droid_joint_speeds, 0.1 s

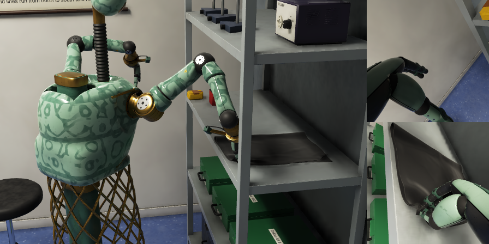R joints 144 33 -85 111 -98 72 39, 199 -460 12, 1 1 -100, 100 -1 1, 0, tips 14 39 100, 18 50 104, 4 47 102. L joints 139 36 51 100 88 77 -90, 458 211 117, 0 0 -100, -82 -57 0, 81, tips 13 10 103, 18 -89 104, 3 -89 105. Torso joints 663. Camera -1054 -1148 665, 76 56 -34, 59 -81 -1

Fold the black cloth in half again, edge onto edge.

[0.00, 0.00, 0.00, 0.00, 0.00, 0.00, 0.00, 1.00, 0.000, 0.000, 0.000, -0.003, -0.013, -0.003, 0.000, 0.000, 0.000, 0.00, 0.00, 0.00, 0.00, 0.00, 0.00, 0.00, 0.00, 0.000, 0.000, 0.000, 0.000, 0.000, 0.000, 0.000, 0.000, 0.000, 0.000]
